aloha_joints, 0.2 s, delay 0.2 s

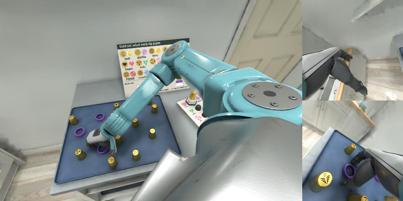R joints 82 45 -117 115 22 -46 76, 429 -138 843, 0 0 -100, 88 48 0, 64, tips 15 7 125, 21 86 126, 4 86 125. L joints 124 26 -54 64 67 -115 31, 521 226 1426, 0 0 -100, -100 0 0, 96, tips 15 12 123, 21 -106 124, 4 -106 125. Torso joints 347. Base. Head -52 46. Camera 104 -63 1404, 43 -55 -72, -79 -62 0
[2.165, 0.449, -0.940, 1.121, 1.176, -2.008, 0.541, 1.00, 0.015, 0.012, 0.123, 0.021, -0.106, 0.124, 0.004, -0.106, 0.125, 1.425, 0.778, -2.038, 2.013, 0.381, -0.796, 1.327, 0.67, 0.015, 0.007, 0.125, 0.021, 0.086, 0.126, 0.004, 0.086, 0.125, 0.347, 0.000, 0.000, 0.000, -0.907, 0.803]

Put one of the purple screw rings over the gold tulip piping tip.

[2.165, 0.449, -0.941, 1.121, 1.176, -2.008, 0.541, 1.00, 0.015, 0.012, 0.123, 0.021, -0.106, 0.124, 0.004, -0.106, 0.125, 1.422, 0.779, -2.038, 2.010, 0.379, -0.793, 1.326, 0.58, 0.015, 0.011, 0.125, 0.021, 0.082, 0.126, 0.004, 0.081, 0.125, 0.347, 0.000, 0.000, 0.000, -0.907, 0.803]
